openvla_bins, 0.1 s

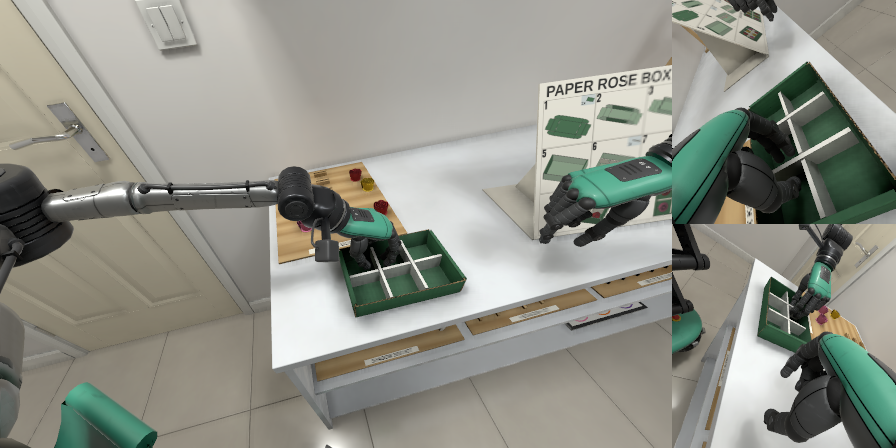R 370 23 389, -4 73 68, -100 -8 3, 25, tips 14 19 125, 15 75 125, 7 43 74, -10 40 66, -22 40 59. L 79 73 474, 17 71 68, -95 29 -6, 23, tips 15 -28 124, 24 -66 125, 6 -66 125, -10 -40 65, -22 -40 58. Base. Head 23 29. Camera 1192, -10 -73 -67

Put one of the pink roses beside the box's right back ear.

128 128 128 128 128 128 67 128 128 128 128 128 128 128 128 128 128 128 128 128 128 128 127 124 124 128 128 128 62 128 128 128 128 128 128 128 128 128 128 128 128 128 128 128 128 128 128 128 128
